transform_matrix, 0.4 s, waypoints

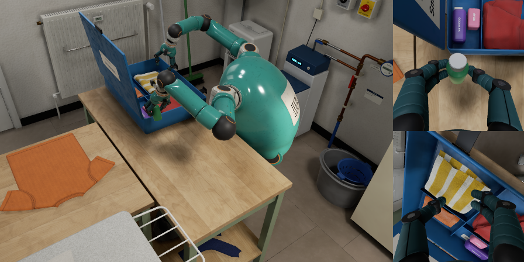R 531 -38 931, 31 0 -95, -95 0 -31, 47, tips 0 -33 146, 12 31 147, -12 31 147. L 355 400 978, 34 -25 -91, -60 -80 0, 31, tips 0 23 145, 12 -24 146, -12 -26 146. Base. Camera -235 1530 1925, 25 -72 -64, -93 -36 4
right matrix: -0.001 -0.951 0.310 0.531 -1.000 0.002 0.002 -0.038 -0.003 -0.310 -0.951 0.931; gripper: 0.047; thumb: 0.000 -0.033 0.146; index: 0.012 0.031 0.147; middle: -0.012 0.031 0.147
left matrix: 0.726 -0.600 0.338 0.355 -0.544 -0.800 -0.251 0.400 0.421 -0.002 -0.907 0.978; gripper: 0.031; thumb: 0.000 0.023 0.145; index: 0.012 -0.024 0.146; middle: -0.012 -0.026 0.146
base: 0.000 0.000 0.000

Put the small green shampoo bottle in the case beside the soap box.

right matrix: -0.001 -0.951 0.310 0.531 -1.000 0.002 0.003 -0.038 -0.003 -0.310 -0.951 0.932
left matrix: 0.744 -0.572 0.346 0.375 -0.517 -0.820 -0.243 0.339 0.423 0.002 -0.906 0.980; gripper: 0.016; thumb: 0.000 0.013 0.141; index: 0.012 -0.017 0.144; middle: -0.012 -0.016 0.144
